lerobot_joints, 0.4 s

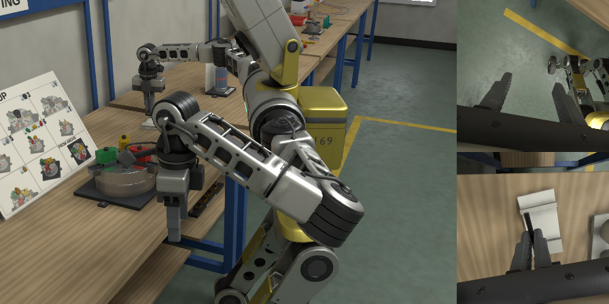R joints 95 74 -103 59 -85 84 -94, 421 -600 57, 0 0 -100, -98 20 0, 6. L joints 84 99 -54 122 108 -115 19, 260 419 222, 0 0 -100, -13 -99 0, 62. Torso joints 395. Base. Camera 210 1190 725, -4 -90 -43, -100 4 2
{"right_j1.pos": 95.3, "right_j2.pos": 74.3, "right_j3.pos": -102.7, "right_j4.pos": 59.2, "right_j5.pos": -85.0, "right_j6.pos": 84.0, "right_j7.pos": -94.0, "right_grip.pos": 5, "left_j1.pos": 83.9, "left_j2.pos": 99.2, "left_j3.pos": -53.7, "left_j4.pos": 121.6, "left_j5.pos": 107.8, "left_j6.pos": -114.8, "left_j7.pos": 18.9, "left_grip.pos": 56, "t1.pos": 394.8, "forward.pos": 0.0, "left.pos": 0.0, "turn_left.pos": 0.0}

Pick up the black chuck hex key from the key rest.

{"right_j1.pos": 100.4, "right_j2.pos": 80.4, "right_j3.pos": -98.5, "right_j4.pos": 80.9, "right_j5.pos": -89.8, "right_j6.pos": 84.6, "right_j7.pos": -88.3, "right_grip.pos": 0, "left_j1.pos": 84.0, "left_j2.pos": 99.2, "left_j3.pos": -53.7, "left_j4.pos": 121.6, "left_j5.pos": 107.8, "left_j6.pos": -114.8, "left_j7.pos": 18.9, "left_grip.pos": 56, "t1.pos": 394.8, "forward.pos": -0.1, "left.pos": 0.0, "turn_left.pos": 0.0}
